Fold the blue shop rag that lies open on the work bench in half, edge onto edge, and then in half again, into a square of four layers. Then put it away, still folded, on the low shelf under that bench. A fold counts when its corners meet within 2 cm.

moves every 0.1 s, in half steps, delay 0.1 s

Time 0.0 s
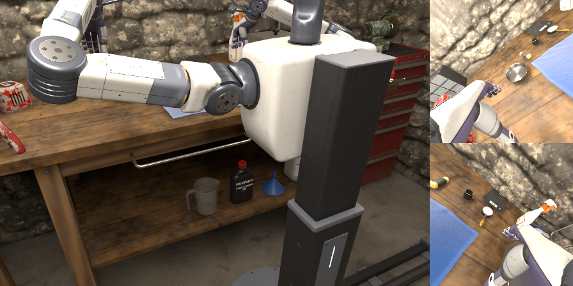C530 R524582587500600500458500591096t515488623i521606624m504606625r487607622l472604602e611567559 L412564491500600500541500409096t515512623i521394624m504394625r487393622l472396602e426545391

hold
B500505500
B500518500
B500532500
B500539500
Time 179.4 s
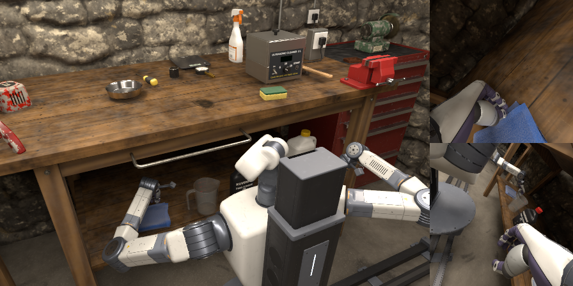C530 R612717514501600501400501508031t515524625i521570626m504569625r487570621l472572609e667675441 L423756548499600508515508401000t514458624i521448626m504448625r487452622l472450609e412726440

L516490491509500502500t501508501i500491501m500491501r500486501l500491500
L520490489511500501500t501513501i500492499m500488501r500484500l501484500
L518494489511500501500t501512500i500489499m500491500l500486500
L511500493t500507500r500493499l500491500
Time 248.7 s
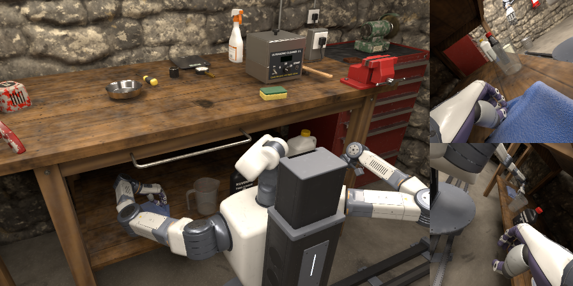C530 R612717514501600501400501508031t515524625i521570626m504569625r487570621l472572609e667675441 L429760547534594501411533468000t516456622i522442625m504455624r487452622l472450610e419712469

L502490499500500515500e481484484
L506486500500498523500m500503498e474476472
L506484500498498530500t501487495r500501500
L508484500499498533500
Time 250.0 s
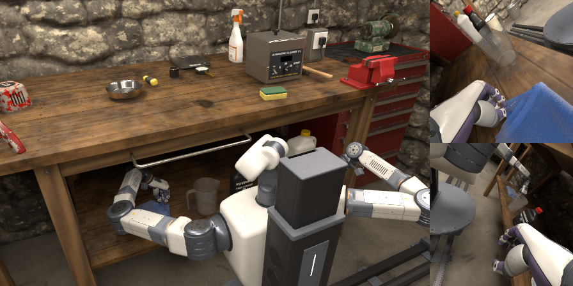C530 R612717514501600501400501508031t515524625i521570626m504569625r487570621l472572609e667675441 L429755547495600498406495467000t516455622i522442625m504456624r487453622l472451610e412702462

L513498503495500514500
L516498504494500516500
L516500506496500516500
L516502506495500514500
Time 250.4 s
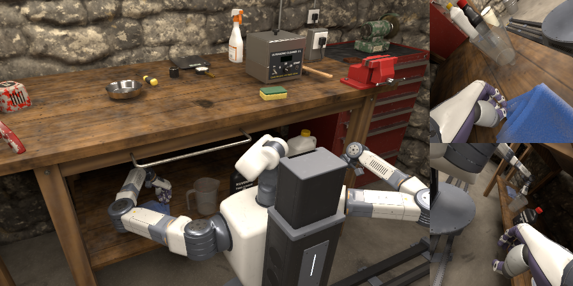C530 R612717514501600501400501508031t515524625i521570626m504569625r487570621l472572609e667675441 L431755547487599495407486467000t516455622i522442625m504456624r487453622l472451610e413701464

L516504504495500512500
L511502503496500509500
L506502500498500507500
hold
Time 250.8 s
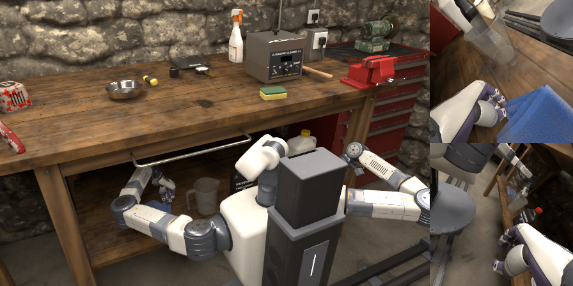C530 R612717514501600501400501508031t515524625i521570626m504569625r487570621l472572609e667675441 L434756548478597492408477467000t516455622i522442625m504456624r487453622l472451610e414699467

hold
hold
L505498503
L509498504
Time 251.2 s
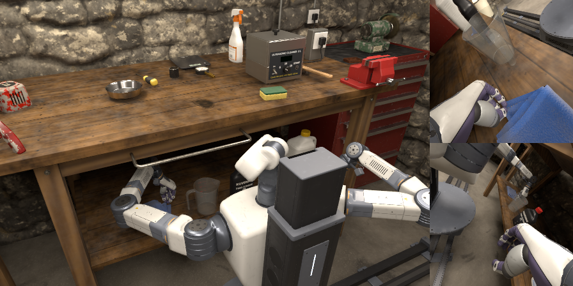C530 R612717514501600501400501508031t515524625i521570626m504569625r487570621l472572609e667675441 L434756548477597492409476468000t516455622i522442625m504456624r487453622l472451610e415699467

L514498505
L516502504
L516506506
L514510505e503498505
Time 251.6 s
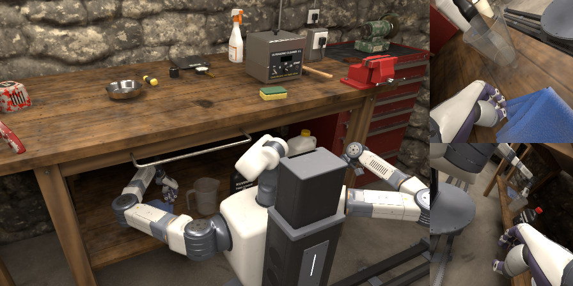C530 R612717514501600501400501508031t515524625i521570626m504569625r487570621l472572609e667675441 L437756549477597492409476468000t516455622i522442625m504456624r487453622l472451610e415699468

L511512503
L509512502
L507514502
L505512503
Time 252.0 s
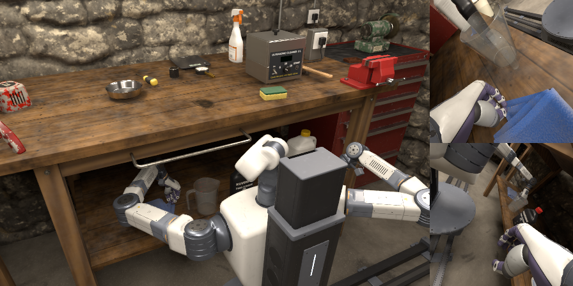C530 R612717514501600501400501509031t515524625i521570626m504569625r487570621l472572609e667675441 L439758550477597492409476468000t516455622i522442625m504456624r487453622l472451610e416699469

hold
hold
hold
L500504500
L500508500
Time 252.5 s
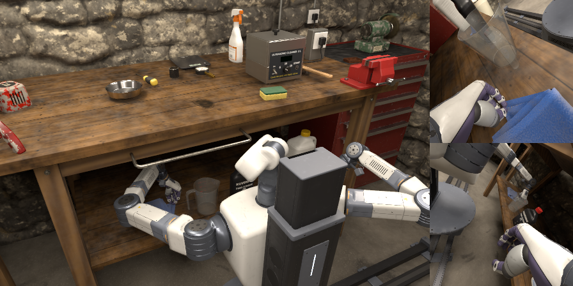C530 R612717514501600501400501509031t515524625i521570626m504569625r487570621l472572609e667675441 L440759550477597492409476468000t516455622i522442625m504456624r487453622l472451610e416700470

L502510499
L502506501
hold
L500502500
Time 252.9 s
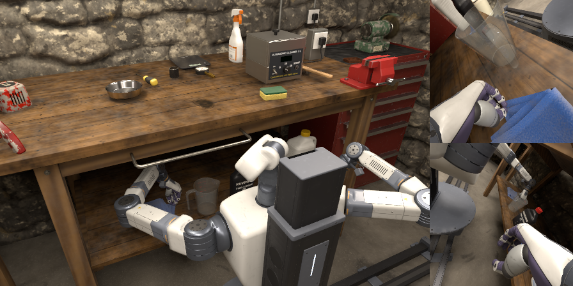C530 R612717514501600501400501508031t515524625i521570626m504569625r487570621l472572609e667675441 L440761550477597492409476468000t516455622i522442625m504456624r487453622l472451610e417701470

hold
hold
L502502499501502504500
L504502499503506512500
L506502498503510520500
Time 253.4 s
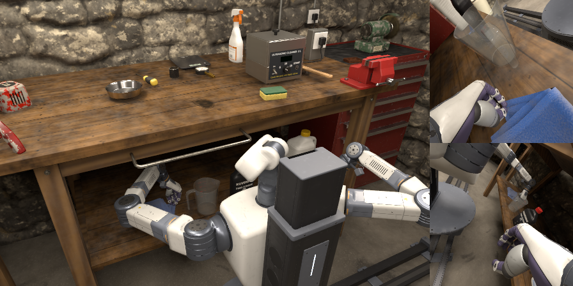C530 R612717514501600501400501508031t515524625i521570626m504569625r487570621l472572609e667675441 L440761550475597492409474468000t516456622i522442625m504456624r487453622l472451610e417701470

L508502500505514528500
L508500500506516530500
L510500497506516531500t501487494
L510502497506516531500
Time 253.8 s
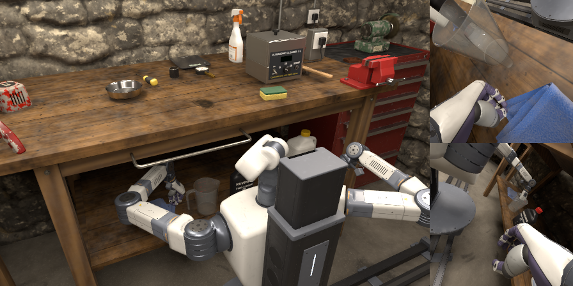C530 R612717514501600501400501509031t515524625i521570626m504569625r487570621l472572609e667675441 L441761550457590499412458476000t516456622i522442625m504456623r487453622l472451610e417698471

L510502499506516531500
L508502500503514528500e507480512
L508502498505512526500
L504502499502508516500
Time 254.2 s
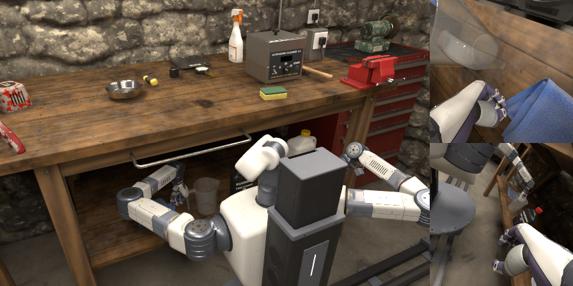C530 R612717514501600501400501508031t515524625i521570626m504569625r487570621l472572609e667675441 L442760550439579508421441483000t516456622i522442625m504456623r487453622l472451610e418695473

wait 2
L500500500
hold
L500500500t500493497i499507497m500498500r500496500l499496500
L500498500t499505500i499500499m499488502r500493500l499490500
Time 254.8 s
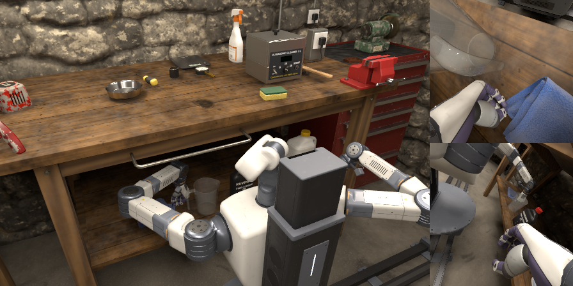C530 R612717514501600501400501508031t515524625i521570626m504569625r487570621l472572609e667675441 L442760550435576510424437485000t516456622i522442625m504456623r487453622l472451610e419694474

L500496500t499512502i499496500m500484502r500489500l500489500
L500496500t499514502i500495500m500489501r500487501l500488500
L500496500i500495501m501491500r500492500
L500494500t500504501r500495500l501495500
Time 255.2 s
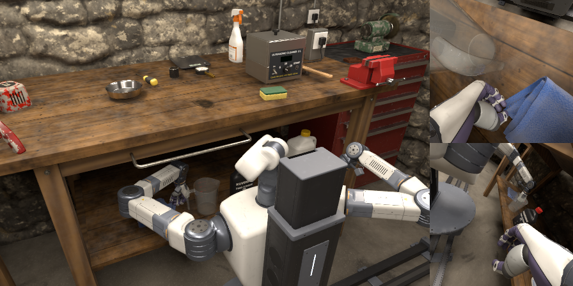C530 R612717514501600501400501508031t515524625i521570626m504569625r487570621l472572609e667675441 L442760550435576510424437485009t515465624i521440625m504442625r487442622l472440610e419694474

L498494501499498498500
L497492503499496496500t500503500i500496500m500495500r500495500l501495500
L493486504499494490500
L493478504500494484500t500505500i500495500m500495500r500495500l500495500
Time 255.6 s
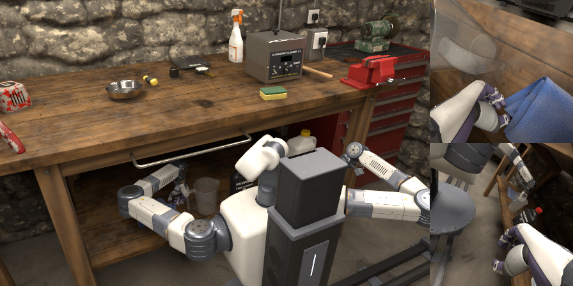C530 R612717514501600501400501508031t515524625i521570626m504569625r487570621l472572609e667675441 L442758550436576509423438484018t515470624i521436625m504437625r487436622l473434610e418693474

L487472506498490478500t500509500i500492500m500492500r500492500l500492500
L482470509497488472500
L476474512498486469500t500505500
L473482514498486469500
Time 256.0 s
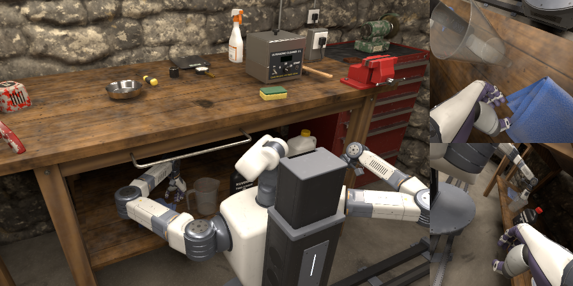C530 R612717514501600501400501508031t515524625i521570626m504569625r487570621l472572609e667675441 L440753551448585504416450479035t515478624i521428625m504428625r487428622l473425610e417693472

L471490516498488469500
L468494519498488469500
L466498519500488469500
L466500519501488471500
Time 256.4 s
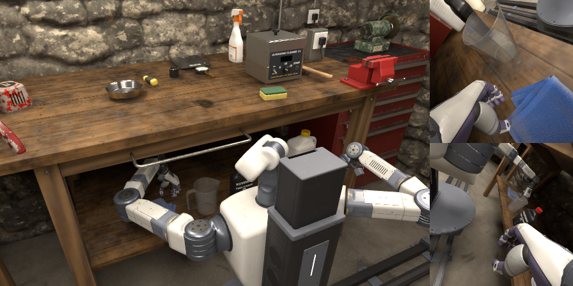C530 R612717514501600501400501509031t515524625i521570626m504569625r487570621l472572609e667675441 L435751554469595499409470471038t515480624i521427625m504427625r487426622l473424610e417696471

L469500516501490473500
L475502515501494479500
L478502512500494484500
L486502508501496487500
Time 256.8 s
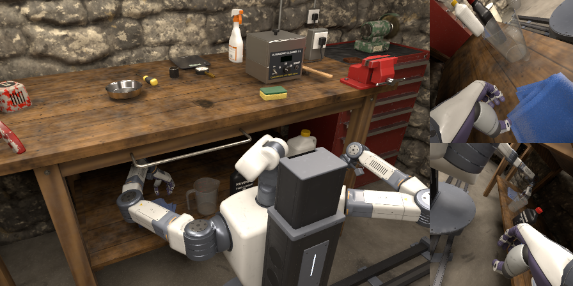C530 R612717514501600501400501509031t515524625i521570626m504569625r487570621l472572609e667675441 L429751558488599498407488465038t515480624i521427625m504427625r487426622l473424610e419699474

hold
L498500501
hold
hold
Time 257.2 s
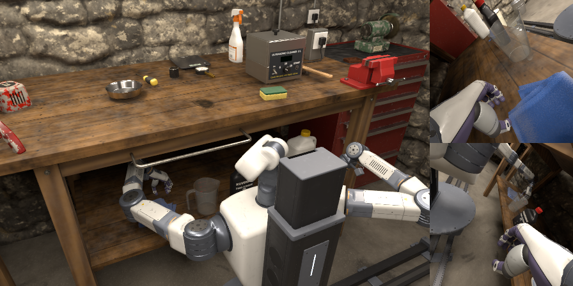C530 R612717514501600501400501509031t515524625i521570626m504569625r487570621l472572609e667675441 L428751559494600498407494463038t515480624i521427625m504427625r487426622l473424610e421700475

L499508498499498502500t500497500i500501500r500504500l500504500
L498522494497492505500t501491499i500504500m500501500
L498530492495490505500t500497500i500501500m500500501
L497528495497490505500t501491498i500505499m500503500
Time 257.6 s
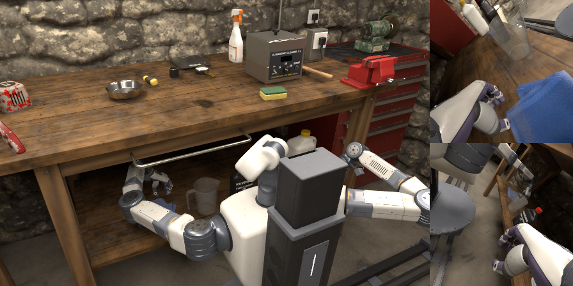C530 R612717514501600501400501509031t515524625i521570626m504569625r487570621l472572609e667675441 L427754558492600496409491460032t515475624i521429625m504427625r487430622l473427610e420700474

L499524496499492504500t500499500i500502500m500501500
L499522496499494504500t500492498i500505499m500502499
L499516498t500502501i500499500m500501500
L500510500t499505501m500502500
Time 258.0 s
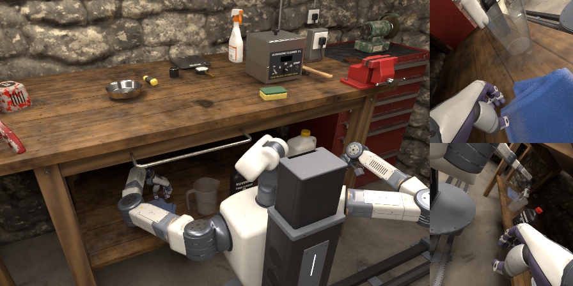C530 R612717514501600501400501508031t515524625i521570626m504569625r487570621l472572609e667675441 L427759557489599495411488456024t515470623i521433625m504429625r487430622l473428610e419702472

L500506500i500498501
L500506500
Lt500496500i500504500m500504500r500505500l500504500
L500502500i500505500
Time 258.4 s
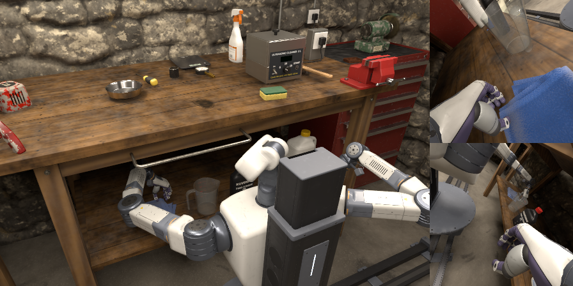C530 R612717514501600501400501508031t515524625i521570626m504569625r487570621l472572609e667675441 L427761557489599495411488456030t515476624i521431625m504431625r487430622l473428610e419703472

Li500505500m500504500r500505500l500504500
Lt500496500i500505500m500504500r500505500l500505500
Li500505500m500504500r500505500l500505500
Lt500497500i500505500m500504500r500505500l500506500
